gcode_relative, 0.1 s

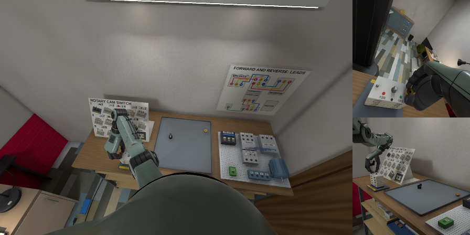R 395 428 111, 0 0 -100, -97 26 0, 16, tips 19 38 149, 31 74 150, 8 74 150, -13 48 78. Base. Camera 104 16 952, 60 13 -79, 21 -98 0

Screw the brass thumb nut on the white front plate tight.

G91 G1 X0.6 Y-0.5 Z-0.2 A0.0 B0.0 C-2.2 S1.4
M100 (ring) 0.0 0.0 -1.8
